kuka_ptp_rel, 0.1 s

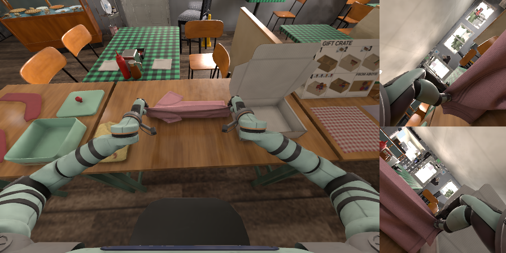R joints 32 47 -38 121 8 -73 88, 556 -185 121, 62 2 -79, 79 3 62, 0, tips 13 30 105, 18 42 106, 3 40 105. L joints 30 48 -38 124 7 -79 92, 540 198 121, 62 2 -79, -79 -3 -62, 0, tips 13 -30 105, 18 -43 106, 3 -43 106. Torso joints 231. Base. Head 0 47. Camera 144 0 544, 57 0 -82, 0 -100 0

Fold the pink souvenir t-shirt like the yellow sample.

R: PTP_REL {A1 -0.99, A2 0.13, A3 -0.47, A4 0.29, A5 -1.31, A6 0.29, A7 0.69}
L: PTP_REL {A1 -0.96, A2 0.00, A3 -0.43, A4 0.37, A5 -1.17, A6 0.08, A7 0.52}
